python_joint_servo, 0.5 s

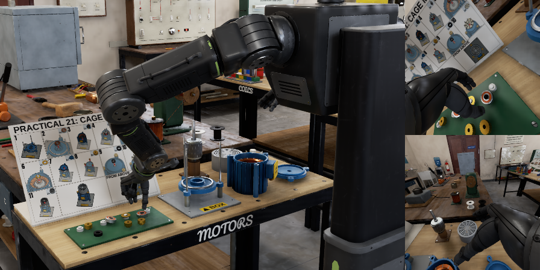R joints 12 58 -26 114 44 -39 75, 525 -227 1022, 23 67 -71, 94 -33 0, 81, tips 13 -10 103, 18 89 104, 3 90 105, -11 90 102, -24 88 86. L joints 54 59 -103 97 9 -41 94, 468 299 813, 0 0 -100, -100 -10 0, 44, tips 12 -11 105, 20 -68 105, 5 -68 105, -8 -34 55, -18 -33 50. Torso joints 840. Base. Camera -808 933 1412, 80 -54 -27, -56 -83 -1
right.servo_j([0.218, 1.015, -0.453, 1.997, 0.766, -0.680, 1.313])
right.gripper.move(0.081)
right.move_thumb(0.013, -0.010, 0.103)
right.move_index(0.018, 0.089, 0.104)
right.move_middle(0.003, 0.090, 0.105)
right.move_ring(-0.011, 0.090, 0.102)
right.move_little(-0.024, 0.088, 0.086)
left.servo_j([0.940, 1.021, -1.802, 1.696, 0.162, -0.718, 1.639])
left.gripper.move(0.044)
left.move_thumb(0.012, -0.011, 0.105)
left.move_index(0.020, -0.068, 0.105)
left.move_middle(0.005, -0.068, 0.105)
left.move_ring(-0.008, -0.034, 0.055)
left.move_little(-0.018, -0.033, 0.050)
torso.move(0.840)
base.move(0.000, 0.000, 0.000)

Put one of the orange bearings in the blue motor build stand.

right.move_middle(0.003, 0.089, 0.105)
left.servo_j([0.872, 0.947, -1.781, 1.592, 0.102, -0.691, 1.687])
left.gripper.move(0.043)
left.move_ring(-0.008, -0.033, 0.056)
left.move_little(-0.017, -0.033, 0.050)
